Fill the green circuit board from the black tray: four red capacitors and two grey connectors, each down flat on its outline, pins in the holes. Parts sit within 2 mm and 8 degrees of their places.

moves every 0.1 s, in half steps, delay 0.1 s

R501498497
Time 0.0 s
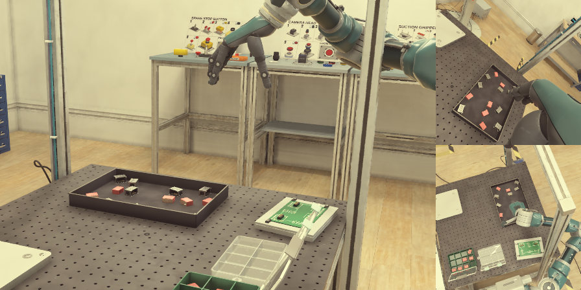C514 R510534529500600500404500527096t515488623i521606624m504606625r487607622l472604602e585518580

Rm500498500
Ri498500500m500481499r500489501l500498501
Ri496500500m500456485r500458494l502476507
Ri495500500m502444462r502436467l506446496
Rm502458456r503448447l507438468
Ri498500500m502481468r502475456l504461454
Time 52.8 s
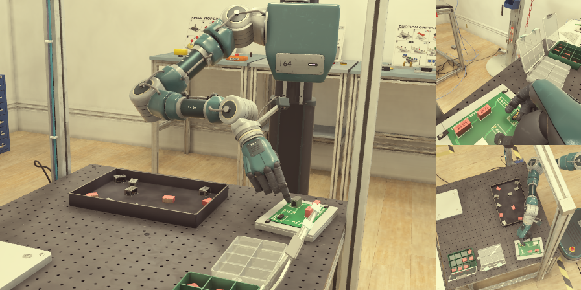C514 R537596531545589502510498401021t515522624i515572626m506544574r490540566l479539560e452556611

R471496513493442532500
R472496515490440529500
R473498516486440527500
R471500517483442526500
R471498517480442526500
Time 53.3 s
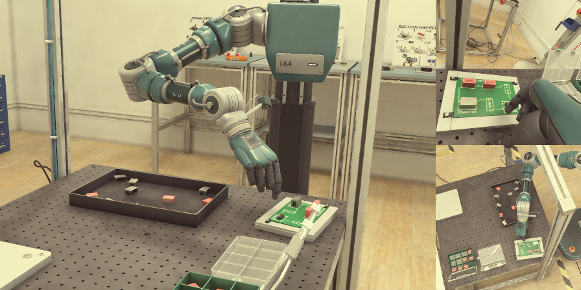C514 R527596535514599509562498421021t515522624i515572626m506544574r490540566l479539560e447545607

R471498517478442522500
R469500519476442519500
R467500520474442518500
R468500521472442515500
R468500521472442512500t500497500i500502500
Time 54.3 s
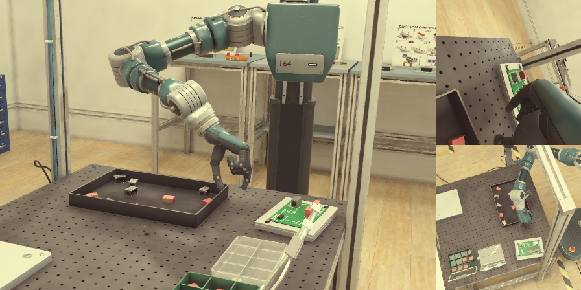C514 R507596543509591460598499520024t515520624i515574626m506544574r490540566l479539560e437539622

R461500516471440490500
R461500516471442487500e496502516
R461504516473442486500
R462516514476446484500
R467528511481452484500
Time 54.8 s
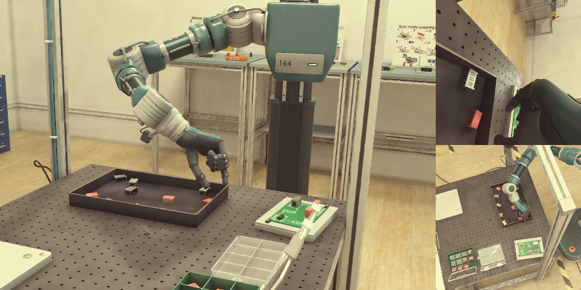C514 R497597547545576452574499568024t515520624i515574626m506544574r490540566l479539560e437541626

R481530507486466488500
R491526505494482494500
R499514503497492499500
hold
hold
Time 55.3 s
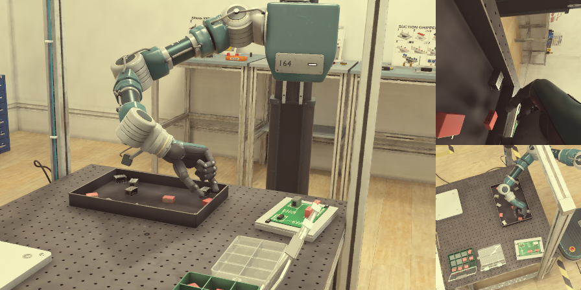C514 R495602548557569456561500579024t515520624i515574626m506544574r490540566l479539560e439545624

hold
R501508502
R501518502501502502500
R503522501
R503520501
R501514502
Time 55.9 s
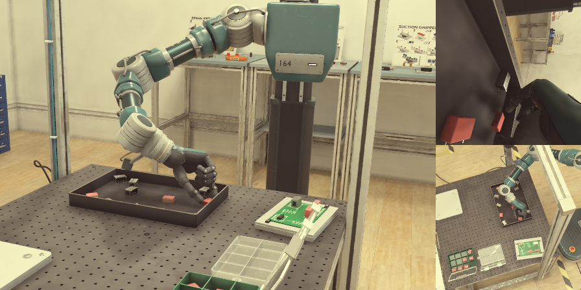C514 R495607548556570456562500579024t515520624i515574626m506544574r490540566l479539560e440547623

R501508502
R501504502500500500500
R503500501
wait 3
Rt500503500i499496499
R501498502t500505500i499494500
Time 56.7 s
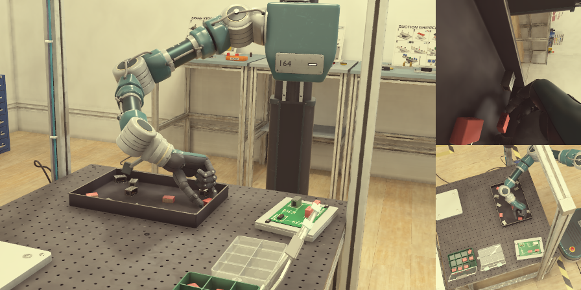C514 R495608548556570456562500579023t515520624i515573626m506544574r490540566l479539560e441547623

Ri500495500
Rt500504500i500495500
Rt500504500i500494500
Ri500494500
Rt500504500i500494500
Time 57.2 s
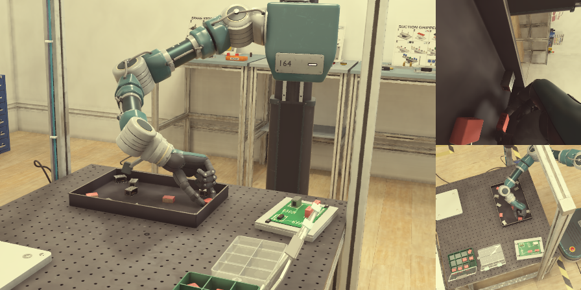C514 R495608548556570456562500579014t515526624i515566626m506544574r490540566l479539560e441547623

Rt500506499i501492498l500500499
Rt502522493i504478492m500500497r500500498l500500498
Rt504535485i507466483r500500497l501500497
Rt505539482i507464481m500500497
Rt505539482i508462480m500500497r500500497l501500497
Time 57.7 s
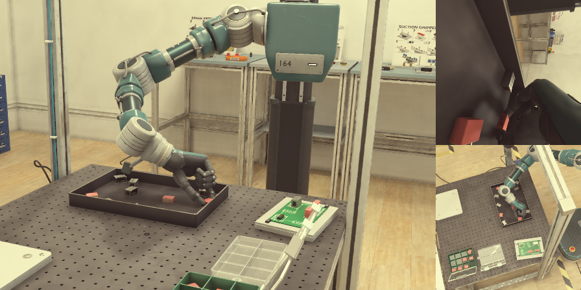C514 R494608548556570456562500579010t515528624i515563625m506544571r490540563l480539557e441547623

Rm500500497r500500497
Rm500500497l500500497
Rm500500497r500500497
R504496502
R504484502i508462479m500500497r500501497l500501498
R501470502
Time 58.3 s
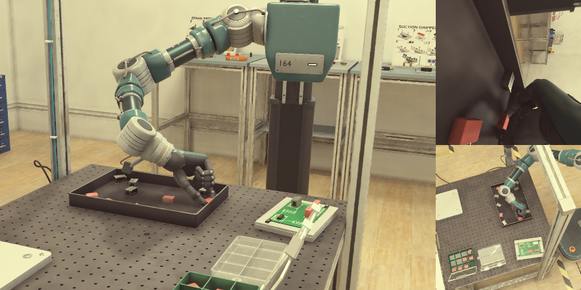C514 R495607548556570456562500579010t515529624i515563625m506544567r491539559l479539554e441547623

R503454501501502502500m500500497e488476500
R510444497503504505500r499501499l500501499
R525454492513516513500
R541472487522528522500m500501499r499501499l500501499
R552486483531538528500
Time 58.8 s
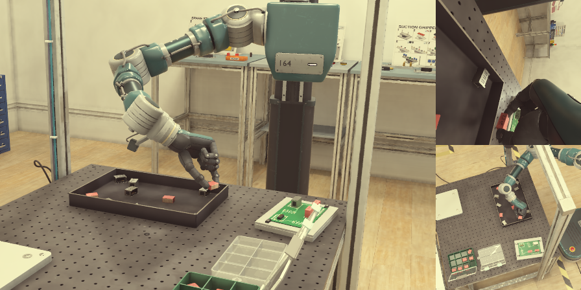C514 R499596546544579457571499571010t515529624i515563625m507544563r490541557l479541552e438541622

R558494479537542531500
R558496477541544529500r500502499l500501499
R558496477542546526500
R558496477544546523500e537490429
R557496475547546516500e545490427
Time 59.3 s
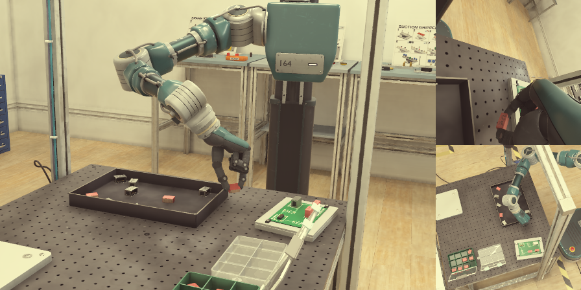C514 R513596541507598482593500536010t515529624i515563625m507545563r490543556l478542551e446539605

R555496474548546513500
R553498475548544511500
R552500474550544505500
R552500474549546501500
R552500474549546496500
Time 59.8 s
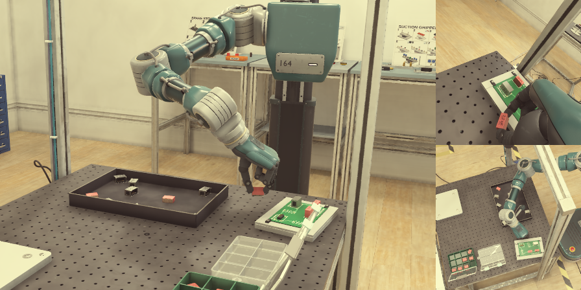C514 R527596535502596528600500494010t515529624i515563625m507545563r490543556l478542551e461540589

R550502475547544493500
R547508477547544488500
R543514479543542486500
R535520484534532487500e536524490
R524520490522522489500
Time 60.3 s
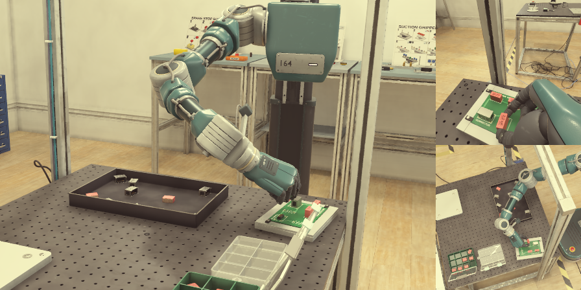C514 R540598529529575559590500457010t515529624i515563625m507545563r490543556l478542551e473546583

R512514497510512497500
R505504501502504499500
hold
hold
hold
R498504501
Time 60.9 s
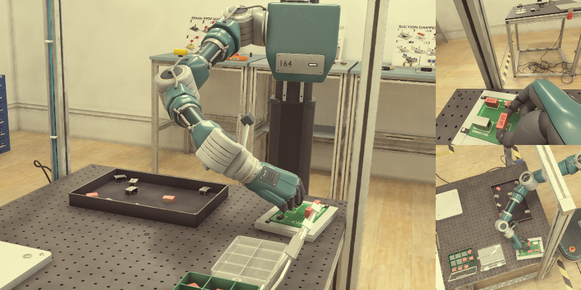C514 R541600529534572561588500452010t515529624i515563625m507545563r490543556l478542551e474548583

R498510501499500498500
R499510503
R501508502
R501506502
R503506501
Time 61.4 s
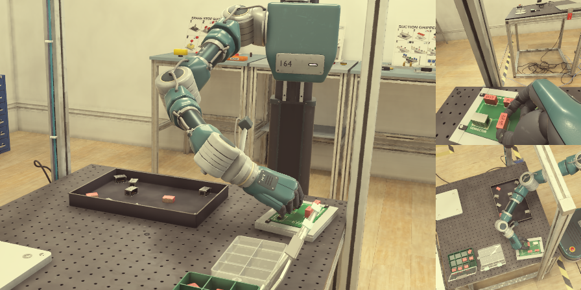C514 R541602529534572561588499452010t515529624i515563625m507545563r490543556l478542551e475549583

R503504501
R502502503
R502504503
R500502504
R499498503
